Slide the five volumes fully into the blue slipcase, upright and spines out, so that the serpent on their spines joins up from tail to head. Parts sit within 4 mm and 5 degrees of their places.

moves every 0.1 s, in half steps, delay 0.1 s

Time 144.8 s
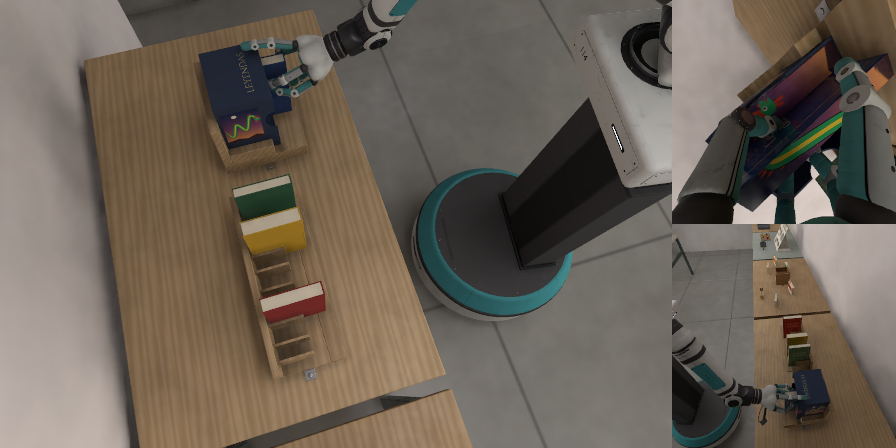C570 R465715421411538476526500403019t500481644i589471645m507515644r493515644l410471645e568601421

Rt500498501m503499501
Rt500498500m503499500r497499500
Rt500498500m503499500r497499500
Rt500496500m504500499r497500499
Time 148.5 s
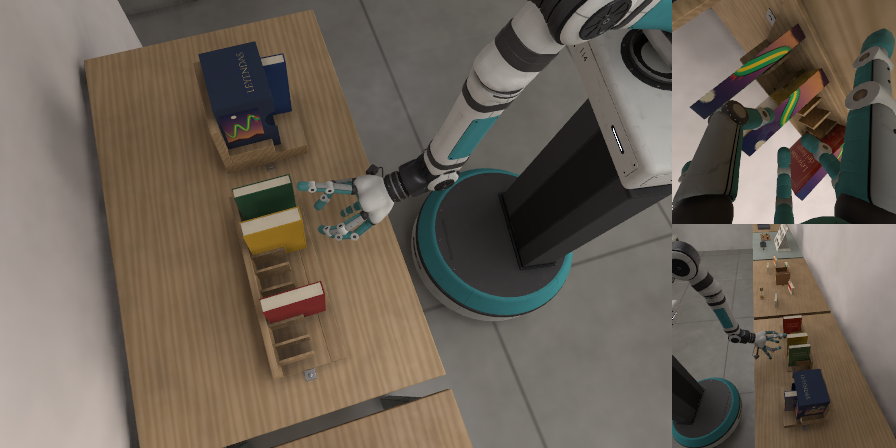C570 R497724340413542473529500404046t500469647i610465632m518525646r482525647l387464629e572598366

hold
R469498493
R436496481500498500500
R419494474
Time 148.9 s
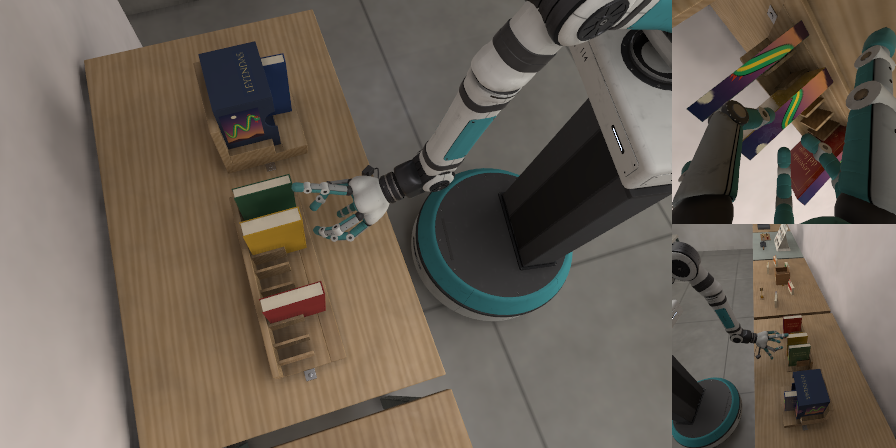C570 R493724339413542473530500404046t500469647i611464631m518525646r482525647l387464629e572598366

R423494475500498500500t500502500i502499498m499499500r501499500
R442494484t500506500m497496500r503496500
R465494494t500509500m495493500r505493500
R486496500t500511500m494491500r506491500
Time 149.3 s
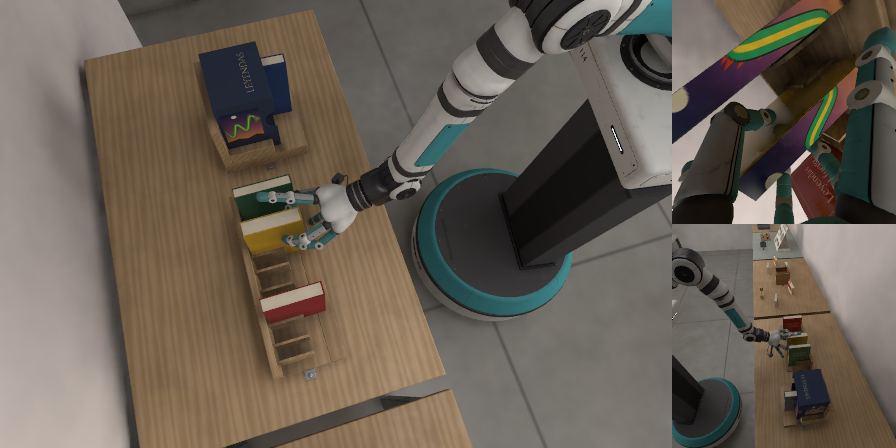C570 R478723334414542472531500405040t500472647i611464631m517523647r483523647l387464629e570602366

R498496502t500504499m498498499r502497499
Rt500513492i499500500m494491494r506491494l503501503
Rt500525482i497501503m487482486r512482486l506502505
Rt500532477i494502505m484476482r516477482
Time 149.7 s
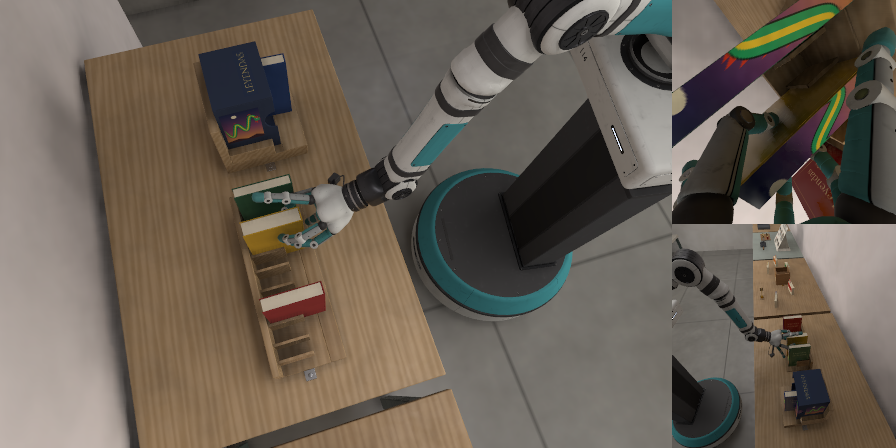C570 R477723334414542472531500405030t500477646i610464632m513519646r487519646l388464630e570603366

Rt500530479i494502505m486477484r514477484l506502505
Rt500530479i494502504m488476484l506502505
Ri494502504m490476485r510476485l506502505
R502496502l506502504
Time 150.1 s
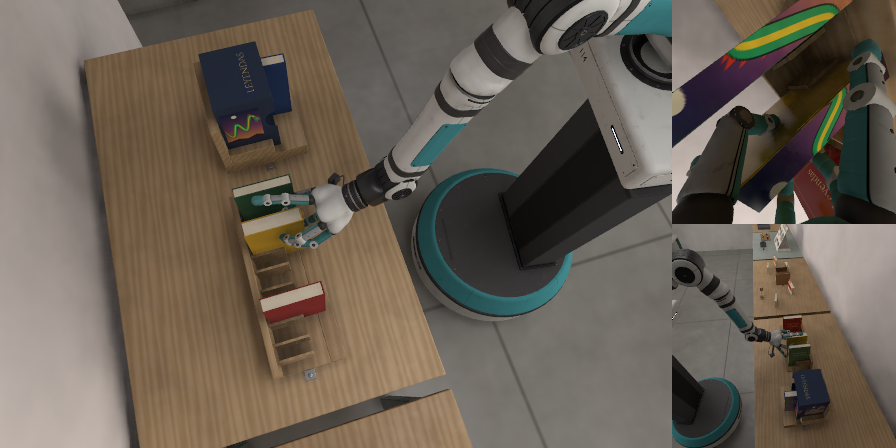C570 R477723334414542472531500405027t500479645i602467638m510519644r490519644l396466636e569603366

Ri494502504r509476485l506502504
R511488506i493502504m491475485l507502504
R531476511l507502504
R552466519500500502500r508475485l506502503
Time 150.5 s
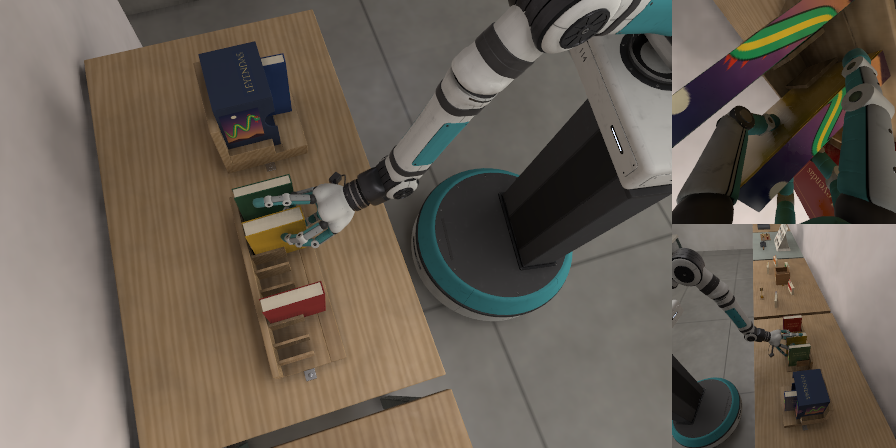C570 R478722335414542472531500405027t500478645i595469642m511519644r490519644l403469641e570602367

R571460524499502504500i496501502m491475485l505502503
R584462529497502506500r507475485l505501502
R590466532497502506500
R587470537499504506500i498501501m492475485r506475485l502501501
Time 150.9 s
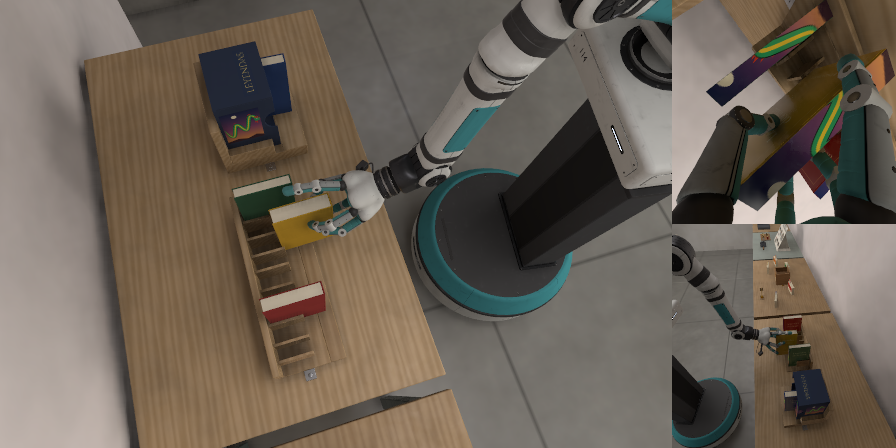C570 R491716339413541473530500405027t500478645i592470644m511518644r490519645l409470644e574593367

R578472542499504506500
R560476553
R541480568497502504500
R522482585i499500500m493475485r505474485
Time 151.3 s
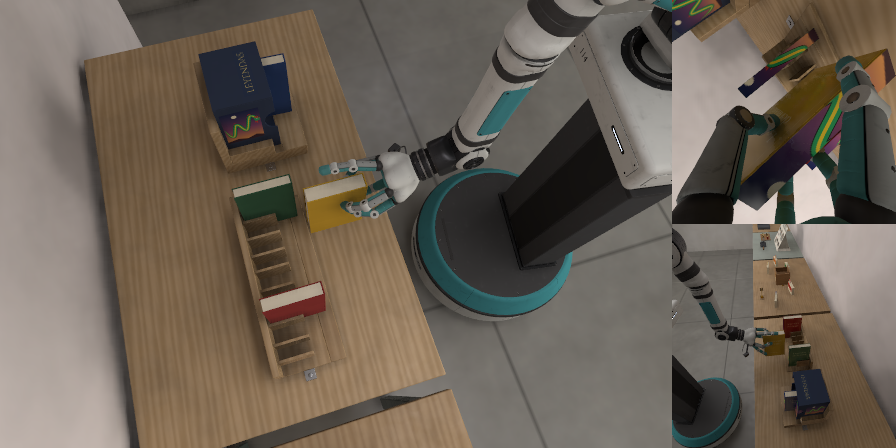C570 R507711347411538474528500404027t500478645i590471645m511518644r490519645l410471645e578586369

R504488596
R487490603
R476490605m494475486r504474486
R473490609
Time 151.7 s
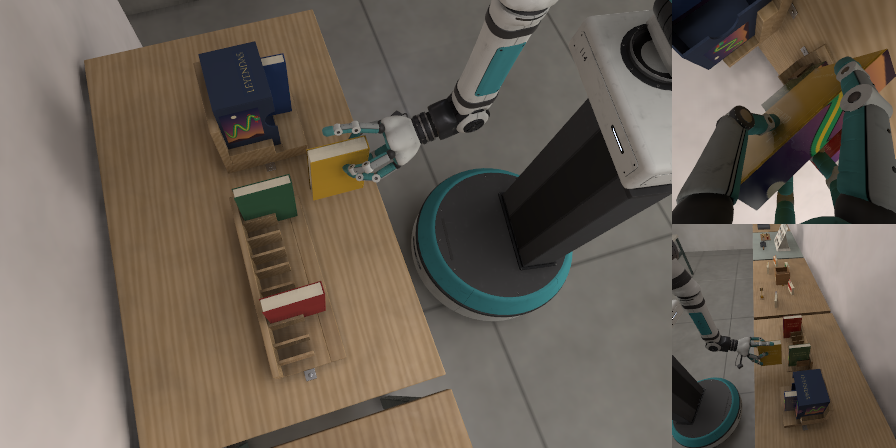C570 R508708369411537475527500404027t500478645i589471645m511518644r490519645l411471645e576583384

R475490611
R475492611m495475486r503474486
R475494609
R474496605
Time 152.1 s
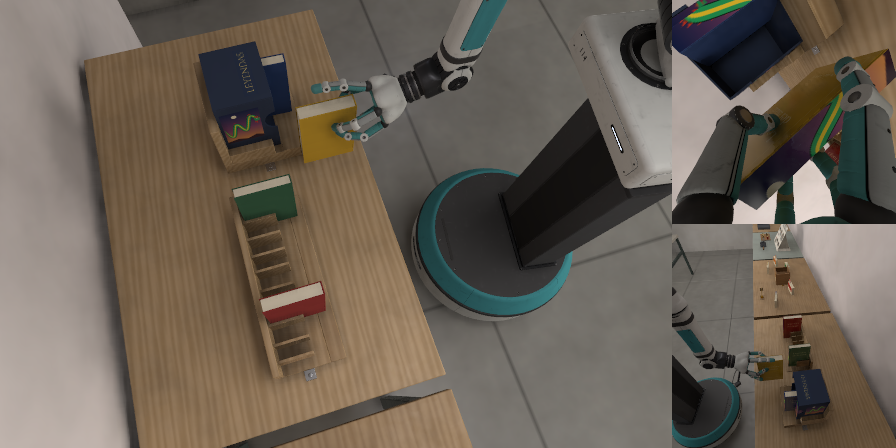C570 R502707392411537474527500404027t500478645i589471645m511518644r490518645l411471645e575583404

R473496597500502502500t500531478m496475486r502474486
R477496585
R483496574
R491496553m497475487r501474486
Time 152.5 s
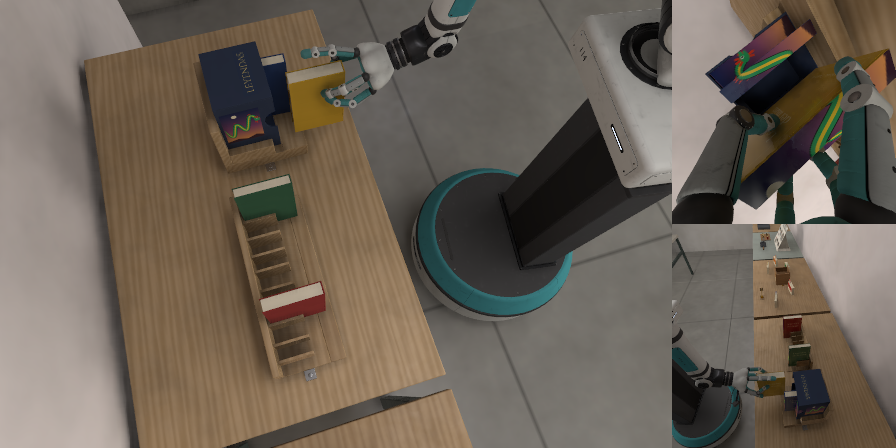C570 R496707412411537475527499404027t500478645i589471645m511518644r490518645l411471645e577585418

R498494526
hold
hold
Rm498475487r500473486
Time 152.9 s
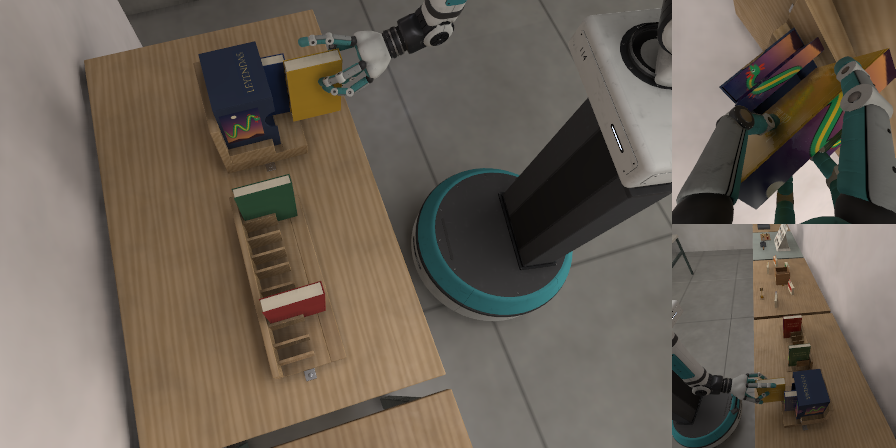C570 R495707417411537475527499404027t500478645i589471645m511518644r490518645l411471645e578586423

hold
hold
R502496498m499475488r499473487
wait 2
Rm500474488
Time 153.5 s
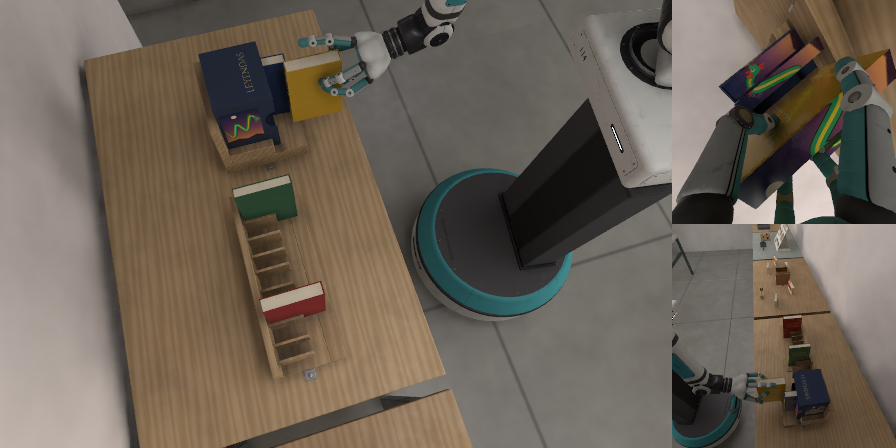C570 R495707417410537475527500404027t500478645i589471645m511518644r489518645l411471645e578586422

hold
R502498500r498473487
R491506507500500498500
R480514513
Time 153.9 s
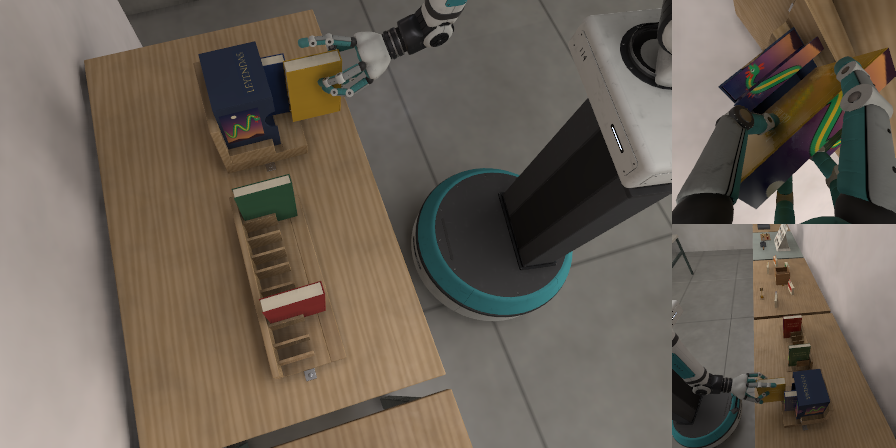C570 R495707417411537475527500404027t500478646i589471645m511517645r489518645l411471645e578586422

R473518518503502496500m501475488r497473487
R473518516503502496500
R476514510500502498500
R477510504500502498500
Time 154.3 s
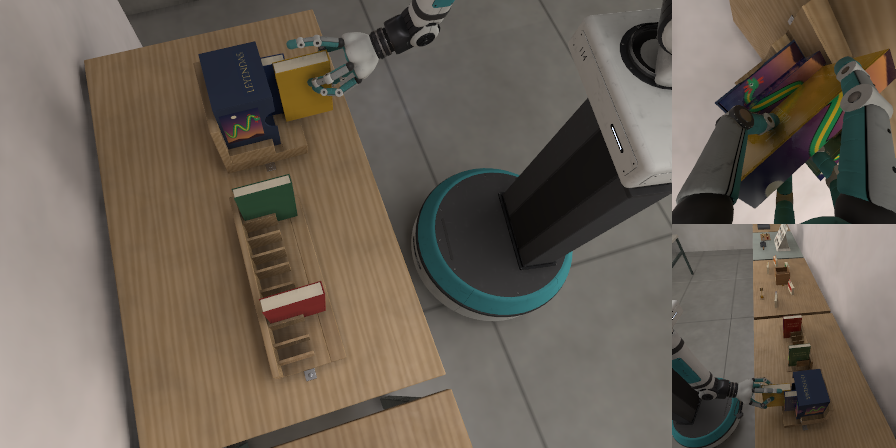C570 R490711420411540476526500403027t500477646i589471645m511517645r489518645l411471645e576589423

R476504500m502475488r496473487
R472498495
R471500493
R467500490
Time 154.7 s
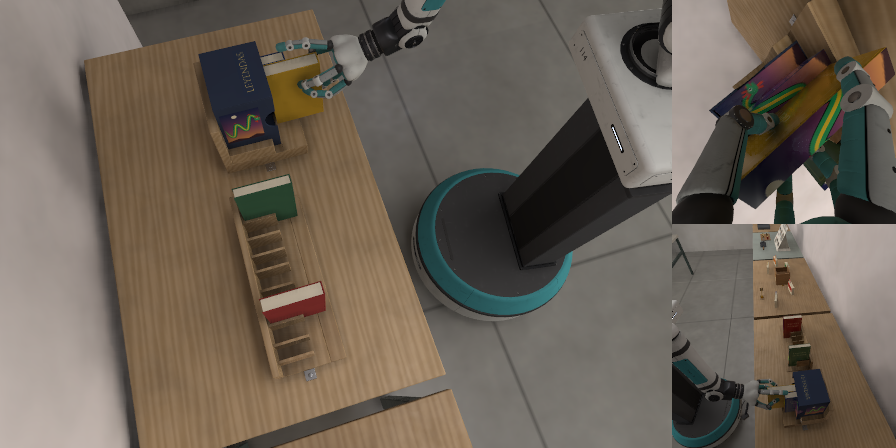C570 R483713419412541476526500403027t500477646i589471645m512517645r489517645l411471645e574592422

R463500490t500532477m503475488r495473487
R457500489500500502500
R453500488499500504500
R454500486499500504500
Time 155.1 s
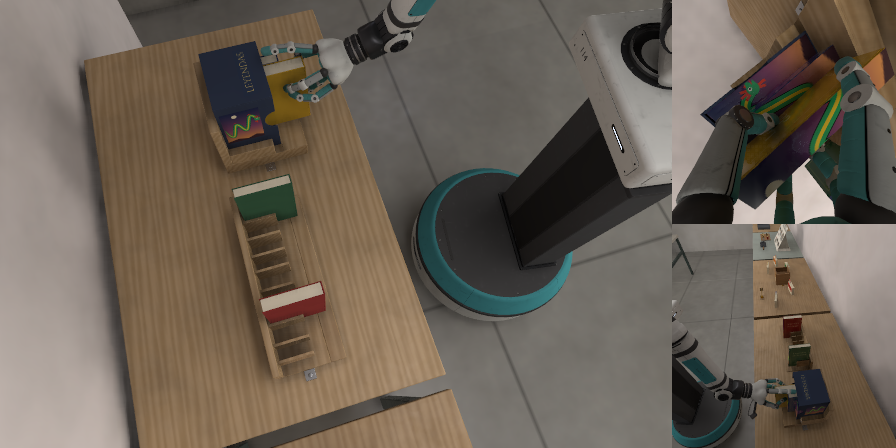C570 R476714417412540476526500403027t500477646i589471645m512517645r489517645l411471645e571595420

R460498485m504475489r494473487
R469498489500500502500
R483498493
hold
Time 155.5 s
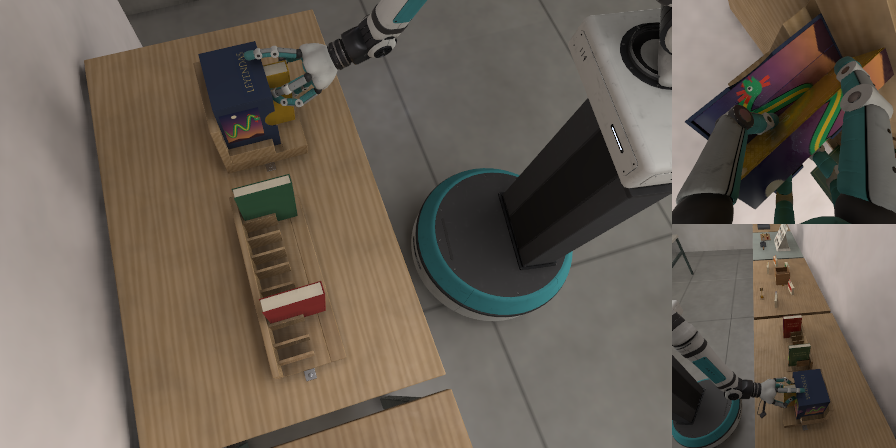C570 R467714414411539475527500404027t500477646i589471645m512517645r489517645l411471645e569599418

Rt500532478m485479484r514479484
hold
Rt500525485m489484489r511483489
Rt500508496m498493497r502493497
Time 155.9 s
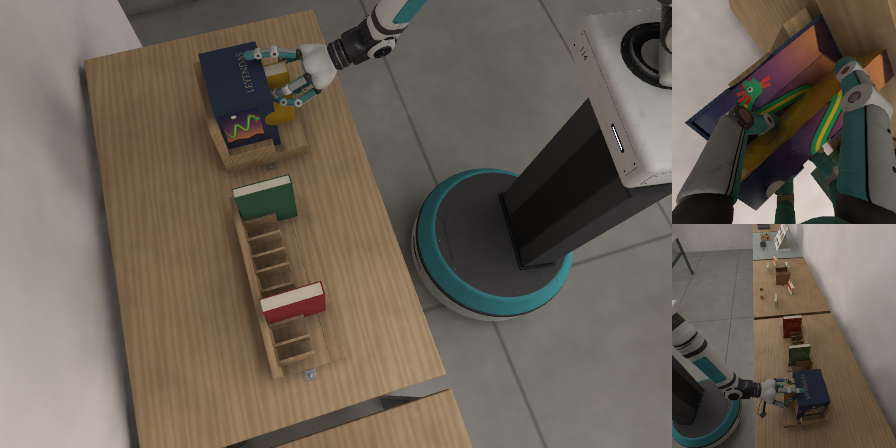C570 R467714415411539476526500403026t500478645i589471645m509518644r491519644l411471645e568599417

Rt500499500m503499500r497499500
Rt500498500
Rm503499500r497499500
Rt500498500m503500500r497499500
Rt500496501m504501500r496501500
Rt500495501m504502500r496501500
